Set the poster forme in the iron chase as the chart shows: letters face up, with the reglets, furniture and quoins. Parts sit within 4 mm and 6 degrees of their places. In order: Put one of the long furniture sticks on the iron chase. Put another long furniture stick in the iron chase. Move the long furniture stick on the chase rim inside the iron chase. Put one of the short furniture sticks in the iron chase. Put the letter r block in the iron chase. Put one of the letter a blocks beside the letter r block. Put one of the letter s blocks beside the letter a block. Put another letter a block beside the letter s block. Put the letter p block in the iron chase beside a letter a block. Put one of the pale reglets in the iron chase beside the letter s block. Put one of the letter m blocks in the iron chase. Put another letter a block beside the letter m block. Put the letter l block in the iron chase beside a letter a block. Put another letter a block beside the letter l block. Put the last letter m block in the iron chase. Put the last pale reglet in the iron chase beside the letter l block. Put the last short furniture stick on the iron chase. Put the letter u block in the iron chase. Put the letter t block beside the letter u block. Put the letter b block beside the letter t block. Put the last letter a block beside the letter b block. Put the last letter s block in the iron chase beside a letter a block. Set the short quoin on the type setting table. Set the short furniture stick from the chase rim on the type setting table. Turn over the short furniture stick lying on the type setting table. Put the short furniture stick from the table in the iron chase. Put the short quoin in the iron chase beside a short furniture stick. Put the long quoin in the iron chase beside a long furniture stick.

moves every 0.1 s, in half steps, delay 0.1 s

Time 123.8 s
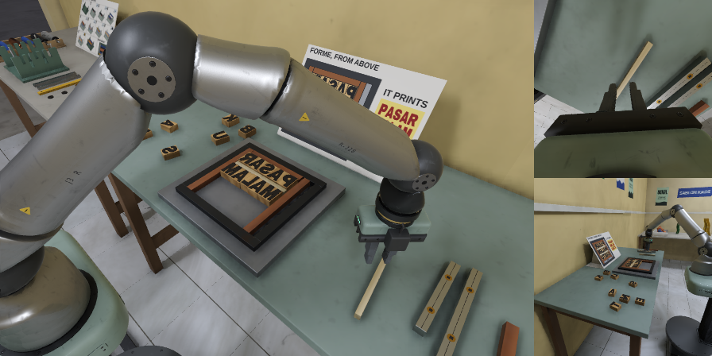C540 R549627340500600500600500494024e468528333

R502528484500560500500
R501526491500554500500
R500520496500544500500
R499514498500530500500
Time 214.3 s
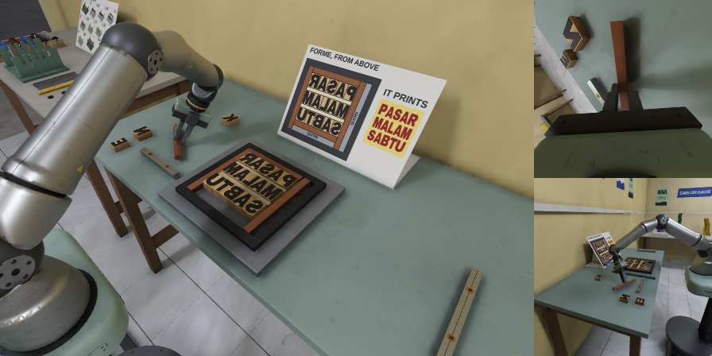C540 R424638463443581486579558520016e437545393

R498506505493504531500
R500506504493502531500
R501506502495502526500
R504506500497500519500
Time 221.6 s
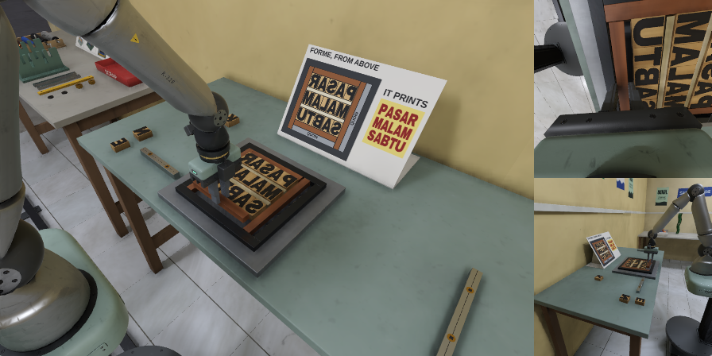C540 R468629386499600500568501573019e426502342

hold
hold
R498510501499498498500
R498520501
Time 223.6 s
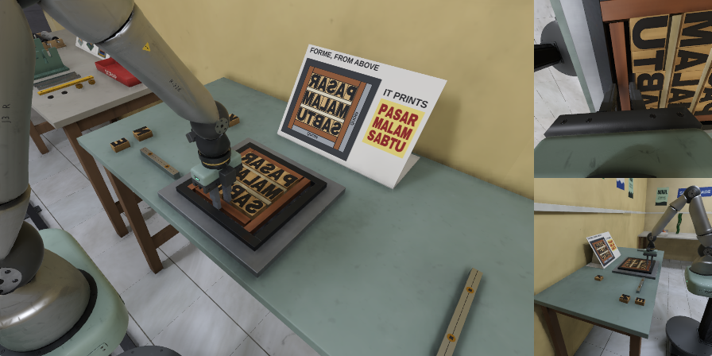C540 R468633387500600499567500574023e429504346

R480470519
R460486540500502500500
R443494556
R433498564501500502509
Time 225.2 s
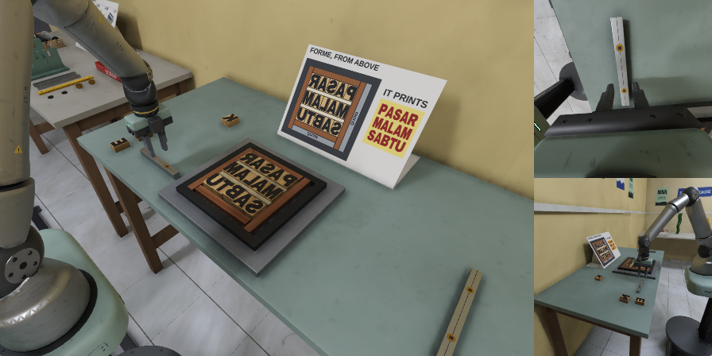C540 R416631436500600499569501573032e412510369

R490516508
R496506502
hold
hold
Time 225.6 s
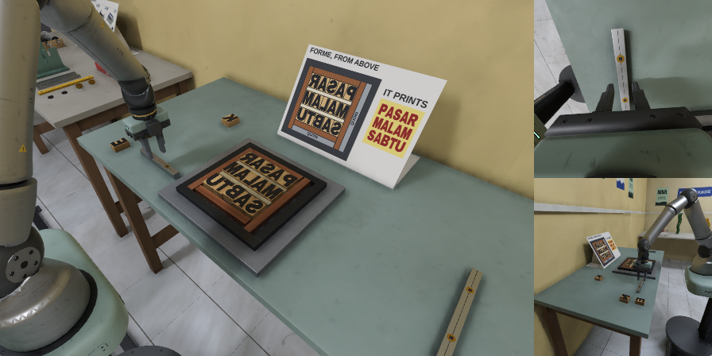C540 R414634438500600500569501573032e411512372

R499514503
R499528503500498500500
R499528503
R500520500
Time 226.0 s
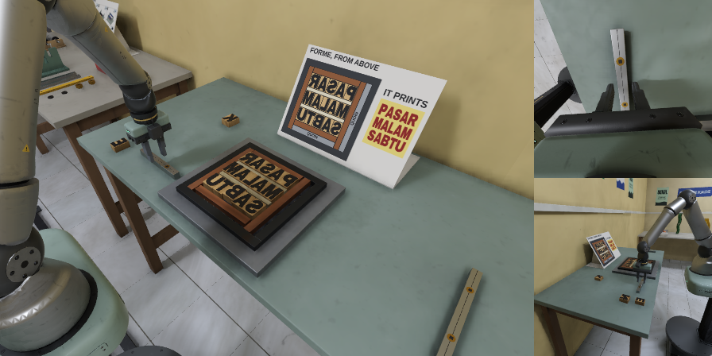C540 R414638438500600499568501573032e411514374

R500514500
hold
hold
R500500500500500500477
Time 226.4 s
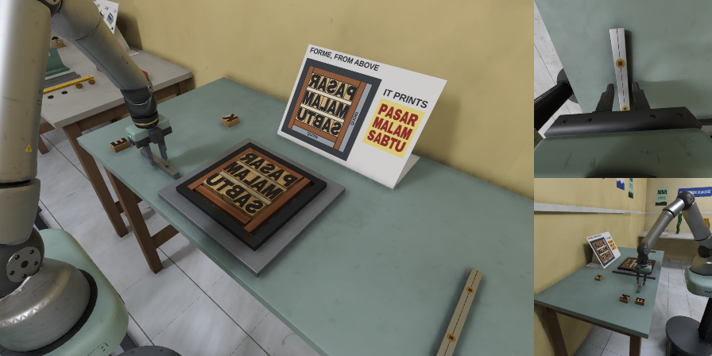C540 R414640438500600500568501573032e412515376

hold
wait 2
R500498500
R500482500
R503462497
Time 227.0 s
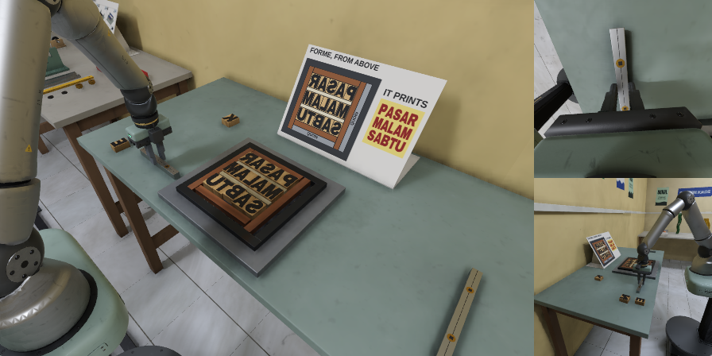C540 R414640438500600500568501573020e412515376

R511448489
R521446476
R540456455495500504500
R559470437490500508500
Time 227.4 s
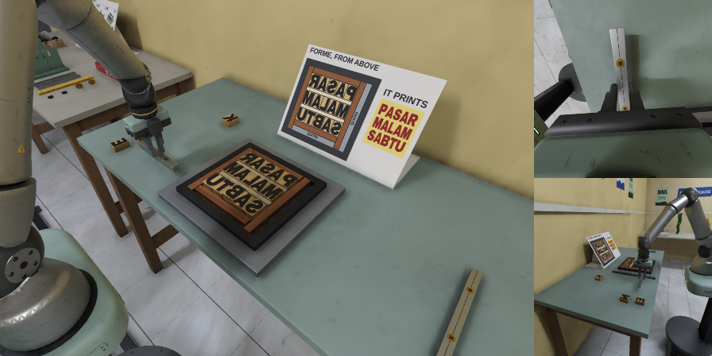C540 R416630435500600500568500573020e412510369

R568482429489500511500
R567490427489500511500
R567494427489500509500
R569496426489500509500
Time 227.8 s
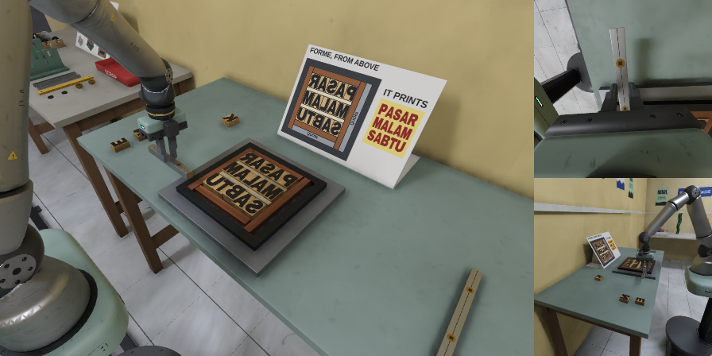C540 R430626420492599492567511573020e419507360

R570496428489500511500
R569496431489500511500
R571496426489500509500
R572498423490500508500
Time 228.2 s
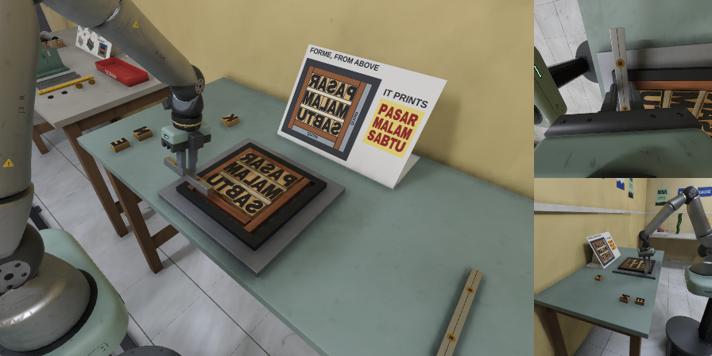C540 R446625404484597484566522572020e425506354

R566502430490500508500e525508492
R555506439490500508500
R540512455492500506500
R529514471494500502500
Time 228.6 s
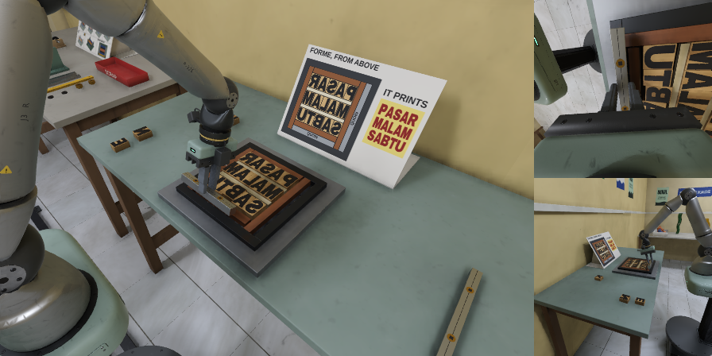C540 R461626389478595477564532570020e432508352

R514508486
hold
hold
hold
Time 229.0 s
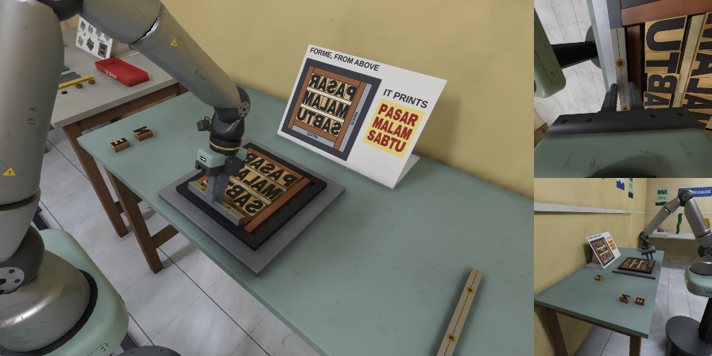C540 R465628384477594475564534569020e434509352

R501508502
R502516504499498503500
R503514503
R503508503502500499500
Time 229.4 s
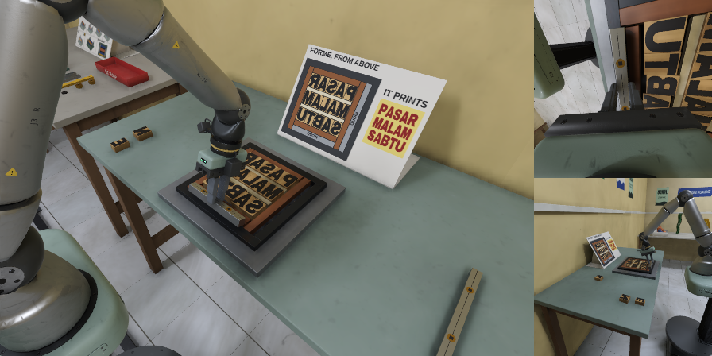C540 R465631385476594474563535569020e436510354

R506502510504502494500
R509500518508500493500
R508498514511500491500
R505498507513500488500
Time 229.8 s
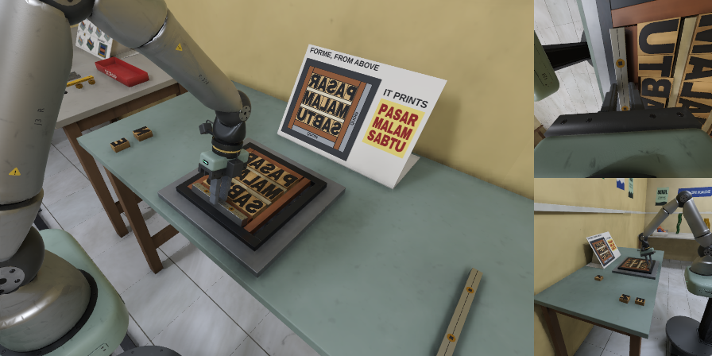C540 R466632387479595477564531570020e436510354

R502502504514500486500
R501504502514500486500
R500506500517500484500
R498508501519500484500
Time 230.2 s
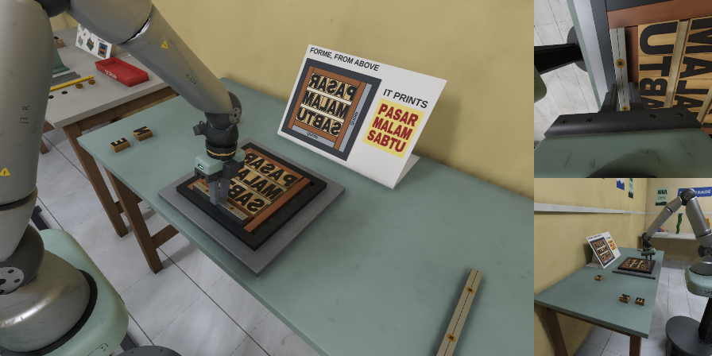C540 R466632387488598487566518573020e432507350

R497508499515500485500
R499506498511500489500
R499502498507500495500
hold
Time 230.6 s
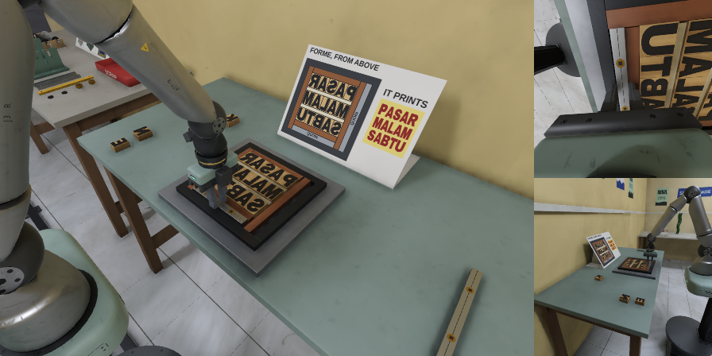C540 R466635387499600499567502574020e428505347

R500498500
hold
hold
R500500500
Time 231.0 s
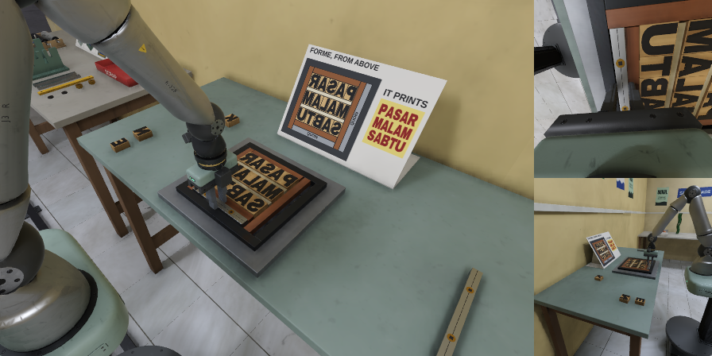C540 R466635387499600500567501574020e428504346

R500502500500500500515
R500502500500500500504
hold
hold
R500498500
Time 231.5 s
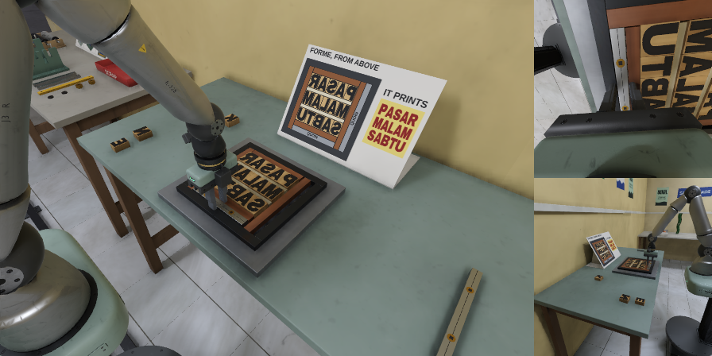C540 R466635387499600500568501574023e428504346

R499478498
R503460497500502500500
R523468486500510500500
R548486474502518499500
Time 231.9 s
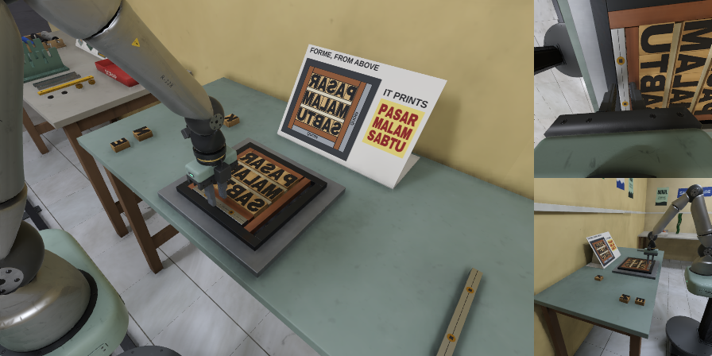C540 R466630387500600500568500573024e426503344

R570496459502526499500
R583498449502532499508
R591500448502534499500
R592502450504532498500
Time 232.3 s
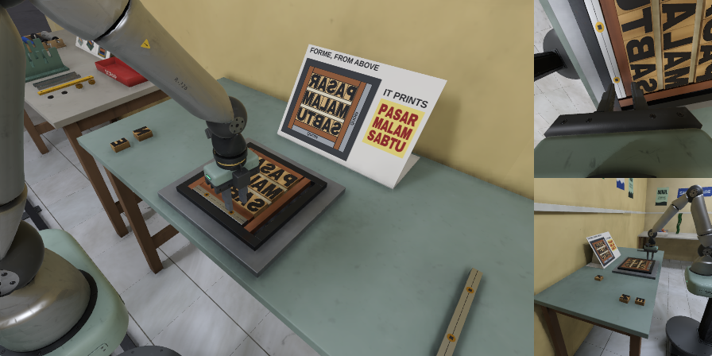C540 R480628378500600501581499559032e430504341

R592502450504532498500
R594502449502534499500
R592500450501534497500
R589498448503532497500
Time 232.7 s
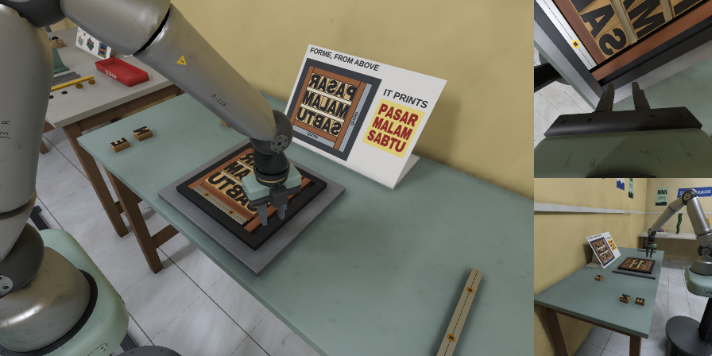C540 R501629367501600503593498536032e440508339

R588498447504532498500
R590502446504534498500
R590502446504532498500
R590500446504532498500
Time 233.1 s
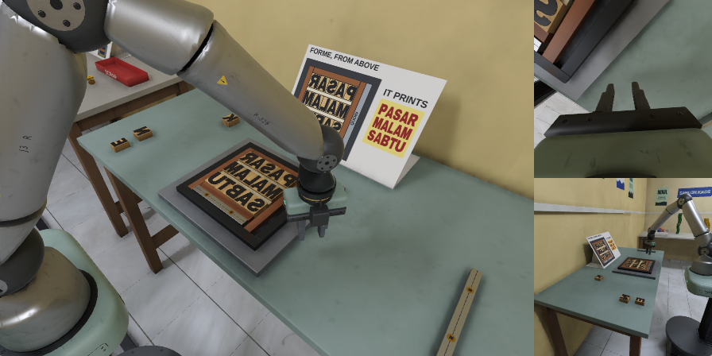C540 R522629355503600505599496511032e451513337

R589500448504534500500e550538497
R588500451504534500500e550544497
R590500450502532499500e553548487
R591500448502532499500e555552482
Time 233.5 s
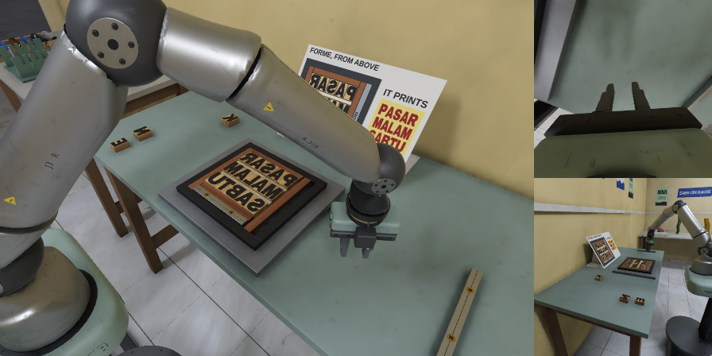C540 R542628344504600507599497485032e462522335

R591502448504532498500e556558479
R591504448506532500500e556568477
R591504448506532500500e556576473
R587506449504532500500
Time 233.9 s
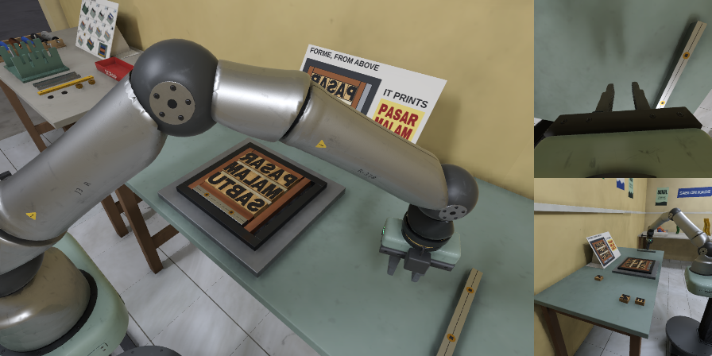C540 R562629332506599509592498461032e475536331

R581510454504530500500
R572516460504528498500
R553522472502522499500
R533524485502514499500
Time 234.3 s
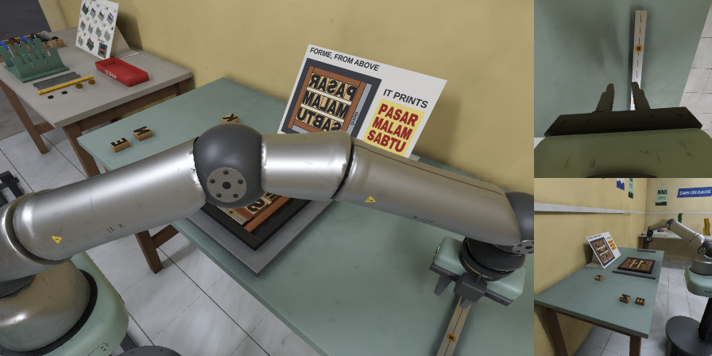C540 R580631322507599511580501440032e487557323

R515516494
hold
hold
R505510502499502498500
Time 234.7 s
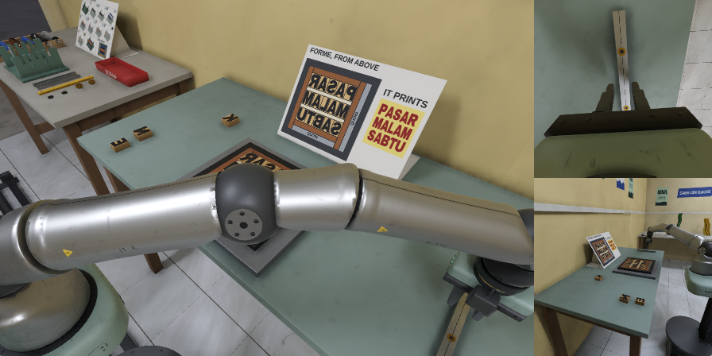C540 R585635320508599511576501435032e490566320

R507522501
R505526502
R502522499
R500514500
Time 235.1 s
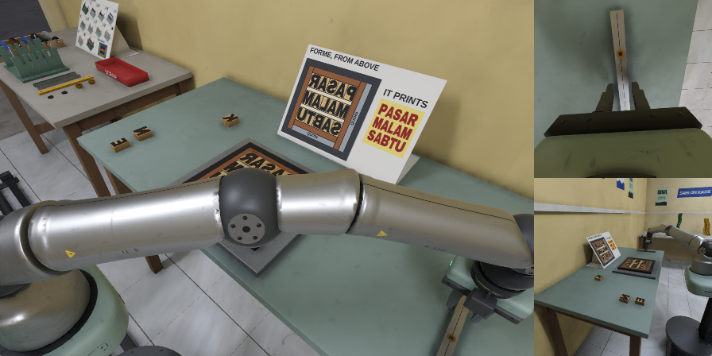C540 R586638320509599511576500435032e491568321

R500506500
hold
R500500500500502500477
hold
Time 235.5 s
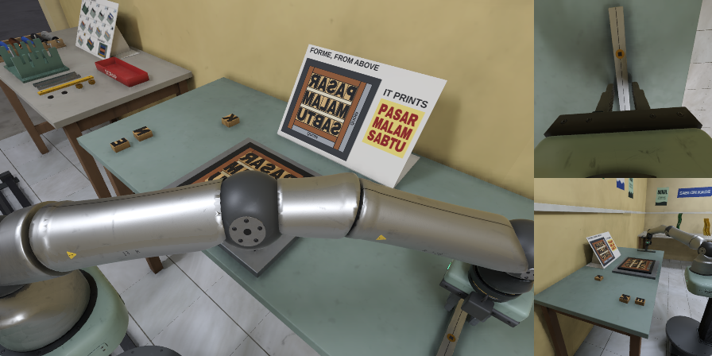C540 R586640320509599511576500435032e491569321

hold
hold
R500490500
R500470500
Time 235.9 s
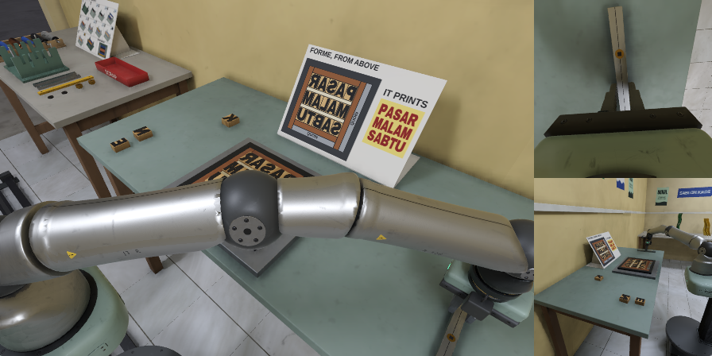C540 R586640320509599511575500434020e491569321

R493452505
R483444511
R469448525
R450460542497500497500
